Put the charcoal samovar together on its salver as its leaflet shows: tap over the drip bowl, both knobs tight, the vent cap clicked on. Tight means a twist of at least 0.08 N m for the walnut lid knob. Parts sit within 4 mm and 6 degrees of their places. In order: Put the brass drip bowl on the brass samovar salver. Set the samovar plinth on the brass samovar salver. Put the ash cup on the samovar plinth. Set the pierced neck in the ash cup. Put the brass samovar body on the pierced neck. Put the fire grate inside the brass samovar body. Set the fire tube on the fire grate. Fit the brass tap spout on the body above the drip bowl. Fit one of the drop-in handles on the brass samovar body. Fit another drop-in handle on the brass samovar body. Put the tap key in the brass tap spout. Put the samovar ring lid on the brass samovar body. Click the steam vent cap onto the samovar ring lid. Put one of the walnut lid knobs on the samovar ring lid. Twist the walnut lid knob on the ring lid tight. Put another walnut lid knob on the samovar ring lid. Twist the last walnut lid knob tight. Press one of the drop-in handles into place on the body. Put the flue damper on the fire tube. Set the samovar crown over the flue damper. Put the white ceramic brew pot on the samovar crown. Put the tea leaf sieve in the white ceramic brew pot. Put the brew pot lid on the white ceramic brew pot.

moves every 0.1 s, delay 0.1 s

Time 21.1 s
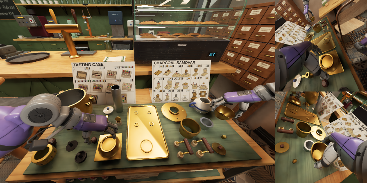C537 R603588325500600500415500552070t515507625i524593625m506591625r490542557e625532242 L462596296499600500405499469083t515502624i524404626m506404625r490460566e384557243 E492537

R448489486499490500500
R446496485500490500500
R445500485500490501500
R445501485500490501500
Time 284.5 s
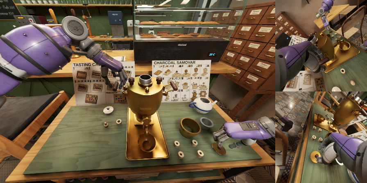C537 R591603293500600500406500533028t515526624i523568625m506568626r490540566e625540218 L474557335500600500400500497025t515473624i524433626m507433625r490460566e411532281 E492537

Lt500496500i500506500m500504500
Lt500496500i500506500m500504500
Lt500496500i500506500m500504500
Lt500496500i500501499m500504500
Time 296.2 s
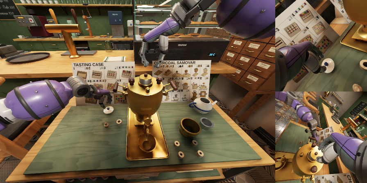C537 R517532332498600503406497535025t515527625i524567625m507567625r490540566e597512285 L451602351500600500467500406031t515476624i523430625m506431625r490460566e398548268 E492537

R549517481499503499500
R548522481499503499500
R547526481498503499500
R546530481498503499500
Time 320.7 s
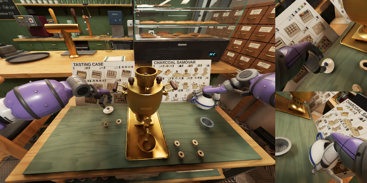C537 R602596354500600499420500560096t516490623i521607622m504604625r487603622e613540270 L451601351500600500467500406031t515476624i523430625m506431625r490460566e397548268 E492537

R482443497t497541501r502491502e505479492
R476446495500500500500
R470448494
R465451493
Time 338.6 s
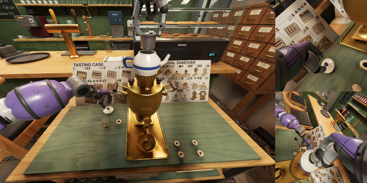C537 R507507336500600500418500557056t515512624i524582625m506583625r490542556e578504293 L451602351500600500467500406031t515476624i523430625m506431625r490460566e398548268 E492537

R499513499499500500500
R499517500
R500516500
R500516500
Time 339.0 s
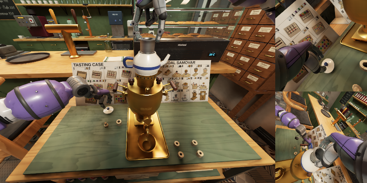C537 R507512336500600499418500557056t515512624i524582625m506583625r490542556e580507294 L451602351500600500467500406031t515476624i523430625m506431625r490460566e398548268 E492537

R500516500
R500516500
R500515500
R500509500
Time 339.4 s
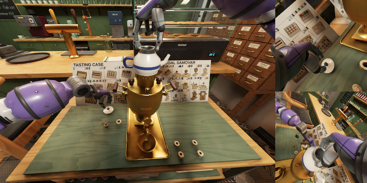C537 R507518336500600499418500557056t515512624i524582625m506583625r490542556e583511294 L451602351500600500467500406031t515476624i523430625m506431625r490460566e398548268 E492537

Re503499498
hold
hold
hold
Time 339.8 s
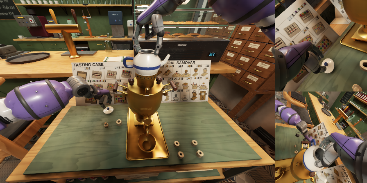C537 R507520336500600499418500557056t515512624i524582625m506583625r490542556e583511294 L451602351500600500467500406031t515476624i523430625m506431625r490460566e398548268 E492537

Rt501506500i500497500m500497500
Rt499500500i500500501m500500501
Rt500499500i500501500m500501500
R500501500t500498500i500502500m500502500
Rt500498500i500502499m500502499
Rt500497500i500503500m500503500
Rt500493500i500507500m500506500r500499504
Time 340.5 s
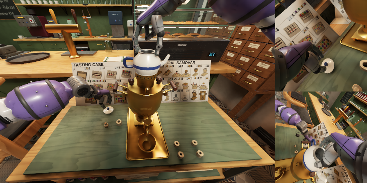C537 R507520336500600499418500557062t515509624i524585625m506586625r490542556e583511294 L451602351500600500467500406031t515476624i523430625m506431625r490460566e398548268 E492537

Rt500494500i500506500m500505500r500498506
Rr500498506
Rr500499506
R500496500 L500504500
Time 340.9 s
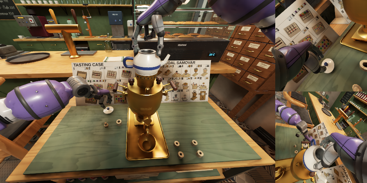C537 R507520336500600499418500557073t515503624i524591625m506591625r490540563e583511294 L451602351500600500467500406031t515476624i523430625m506431625r490460566e398548268 E492537

R500489500r500500503 L500512500
R500484500 L500518500
R500483500 L500519501
R500487500 L500515500
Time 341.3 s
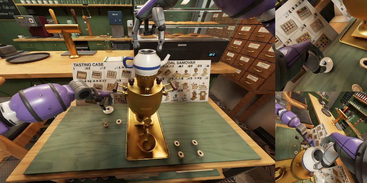C537 R507515336500600499418500557073t515503624i524591625m506591625r490540566e581508294 L451608351500600500467500406031t515476624i523430625m506431625r490460566e398551268 E492537

R500494500 L500507500
hold
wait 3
Lt500495500i500503500m500504500
hold
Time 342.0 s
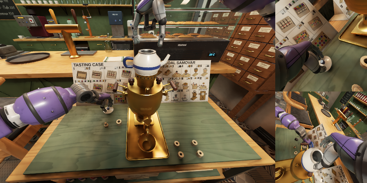C537 R507513336500600499418500557073t515503624i524591625m506591625r490540566e581507294 L451610351500600500467500406029t515475624i523430625m506431625r490460566e399552268 E492537

Li500503500m500504500
Lt500496500i500503500m500504500
Lt500496500i500503500m500504500
Li500503500m500504500
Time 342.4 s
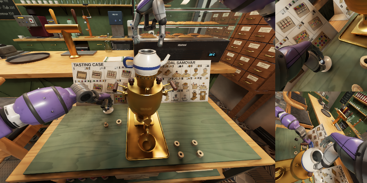C537 R507513336500600499418500557073t515503624i524591625m506591625r490540566e581507294 L451610351500600500467500406019t515469624i523434625m506437625r490460566e399552268 E492537

Lt500496500i500503500m500504500
Lt500496500i500503500m500504500
Lt500496500i500504500m500504500
Lt500498500m500505500
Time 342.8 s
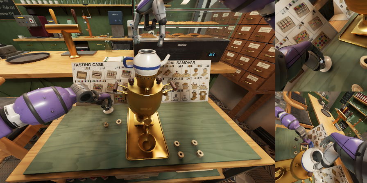C537 R507513336500600499418500557073t515503624i524591625m506591625r490540566e581507294 L451610351500600500467500406011t515466625i523438625m506441625r490460566e399552268 E492537

R502493499 Lt500501500i500504501m500499500
R504480497 Li500504500
R515479491500503500500 L500499500t500497499i500500499m500502499
R531491481500507500500 L500498500t500491498i500501499m500505499r500500499
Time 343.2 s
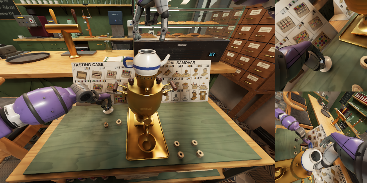C537 R510507334500600499419500558073t515503624i524591625m506591625r490540566e581505292 L451609351500600500467500406011t515467625i524441626m506441625r490460566e399552268 E492537

R544506475500509500500e543508477 L500492500r500500497
R548516473500510500500 L501484500t500491497i499503499m500505498
R547522472500510500500 L500474500r500500497
R547524472500510500500 L500465500t500493498r500500497
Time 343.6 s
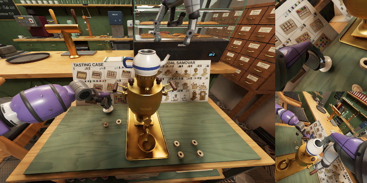C537 R528513323500600500428499569074t515503624i524591625m506591625r490540566e599510282 L451604351500600500467500406008t515464624i524440625m506442626r490460563e398549268 E492537

R546524473499510500500 L502456500
R547524473499510499500 L503450500m500505498r500499497
R547524473499510499500 L504445499e499475503
R547523472499510500500 L504443498r500499497e502472506
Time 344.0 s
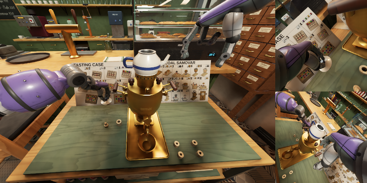C537 R548523312500600500438500579074t515503624i524591625m506591625r490540566e615520265 L452584351500600500467500406009t515465624i523440625m506442626r490459559e397541269 E492537

R547523472499510500500 L506442498500499500500e504472506
R546523473499509499500 L509443498e506473506
R541520476500508499500 L511443498r500499499e509473508
R531516482500507500500 L512446497499499500500e513473510
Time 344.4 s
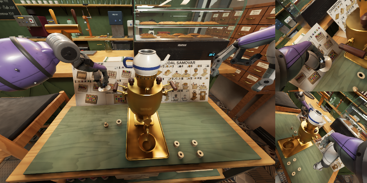C537 R566532301500600500449500586074t515503624i524591625m506591625r490540566e624529243 L455560350500600501467501405009t515465624i523440625m507442626r490458557e399529271 E492537

R520510488 L514444496e514470508
R509504495499502500500 L517444496500499500500
L520446495500499500500
L522448495500498500500
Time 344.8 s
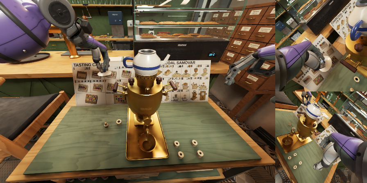C537 R572535298500600500453500588074t515503624i524591625m506591625r490540566e626531235 L462538348500600500469500405009t515465624i523440625m507442626r490458557e406518275 E492537

L526448493
L529450492500498500500
L533453491499498500500
L536455490499497500500e535466503
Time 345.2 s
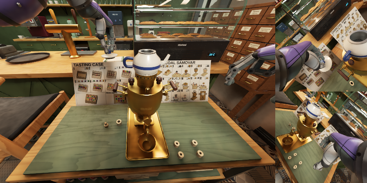C537 R572535298500600500453500588074t515503624i524591625m506591625r490540566e626531236 L473517345500600499472500404009t515465624i523440625m507442626r490458557e418506278 E492537

L539458490500497500500
L541462489501497500500
L545467488500497500500
L548471487500497500500
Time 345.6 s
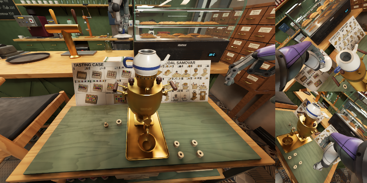C537 R572535298500600500453500588074t515503624i524591625m506591625r490540566e626531236 L490501340500600499476499403008t515465624i523440625m507442626r490458557e434493279 E492537

L546488487500497500500
L539513489
L526530493500498500500t501492497m499506497e503509506
L512533498500499500500t501491497r500499499e493512506
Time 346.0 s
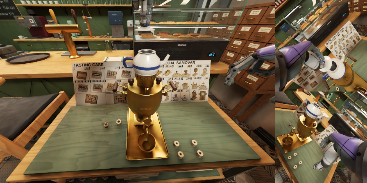C537 R572535298500600500453500588074t515503624i524591625m506591625r490540566e626531236 L506504336500600499479499402008t516465624i523440625m506442625r490458557e444492280 E492537

L503523499t501490497i500504499m499507497e491509504
L500511500t500489497i499505499
Lt500493498i500503499m500505498
L500500500
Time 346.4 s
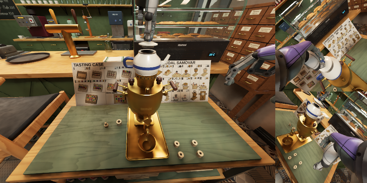C537 R572535298500600500453500588074t515503624i524591625m506591625r490540566e626531235 L507510336500600499479499402007t516464624i524440625m505443625r490457556e442494281 E492537

hold
hold
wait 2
L499505501498500500500
L499511501496500501500
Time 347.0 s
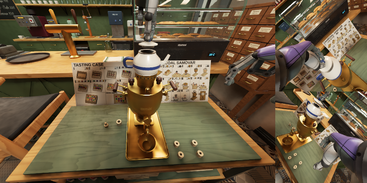C537 R572535298500600500453500588074t515503624i524591625m506591625r490540566e626531235 L507510336500600499479499402008t516464624i524440625m506443625r490457556e442495281 E492537

L500514501
L500512501
L500507500
hold
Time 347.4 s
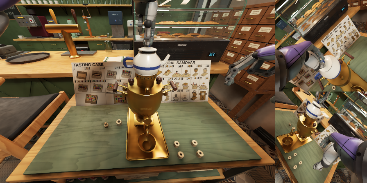C537 R572535298500600500453500588074t515503624i524591625m506591625r490540566e626531235 L507515336499600495479495402008t516464624i524440625m506443625r490457556e441497282 E492537

hold
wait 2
Lt499496499i499502500m500502499
Lt500499500i500500501m500500501
Lt500501500i500499500m500499500
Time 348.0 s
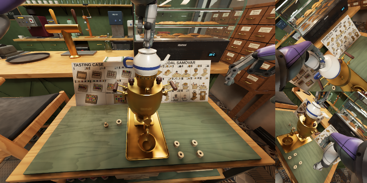C537 R572535298500600500453500588074t515503624i524591625m506591625r490540566e626531235 L507515336499600496479495402009t516465625i524440626m506443625r490457556e441497282 E492537

Lt500501500i500498500m500498500
Lt500502499i500497499m500497499
Lt500503500i500497500m500497500
Lt500507500i500493500m500491500r500502504
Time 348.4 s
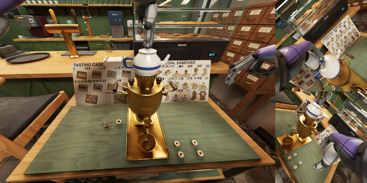C537 R572535298500600500453500588074t515503624i524591625m506591625r490540566e626531235 L507515336499600496479495402014t516468624i524437625m506440625r490457556e441497282 E492537

Li500495500r500503506
Lt499505500i500497500r500503507
Lr500501506
L500495500m501499500
